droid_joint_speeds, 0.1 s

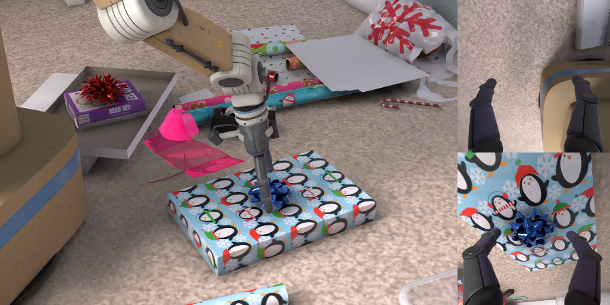R joints 24 29 10 47 -26 -44 -7, 326 -570 74, 6 -20 -98, 96 29 0, 115, tips 0 -65 146, 0 66 146. L joints 5 11 -11 132 18 -112 87, 291 280 284, 0 0 -100, 0 -100 0, 126, tips 0 75 146, 0 -74 147. Torso joints 24. Camera -736 -899 828, 80 31 -52, 35 -94 -2

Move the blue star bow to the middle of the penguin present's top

[-0.50, -0.05, 0.60, 1.28, -0.80, -0.78, 0.58, 0.09, 0.000, 0.000, 0.000, 0.000, 0.000, 0.000, 0.00, 0.00, 0.00, 0.00, 0.00, 0.00, 0.00, 0.00, 0.000, 0.000, 0.000, 0.000, 0.000, 0.000, 0.000]
